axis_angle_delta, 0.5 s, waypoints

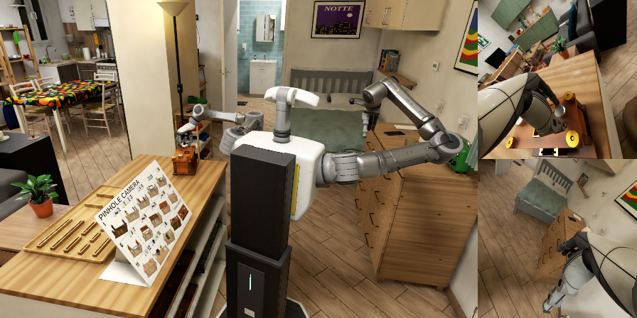R 546 -238 327, 0 0 -100, 100 0 0, 104, tips 9 -10 133, 25 112 135, 7 113 135, -11 113 131. L 361 732 122, 0 0 -100, 76 -65 0, 21, tips 14 -25 134, 16 -77 135, 7 -47 79, -11 -44 71. Base. Camera -930 -368 808, 79 44 -42, 49 -87 0

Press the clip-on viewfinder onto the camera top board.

right position: 0.0 0.0 0.0; rotation: 0.07 -1.00 -0.05 0.1
left position: -5.5 -0.5 3.1; rotation: 0.00 0.00 -1.00 15.4; thumb: 0.0 0.0 0.0; index: 0.0 0.0 0.0; middle: 0.0 0.0 0.1; ring: 0.0 0.0 0.0
base: 0.0 0.0 0.0
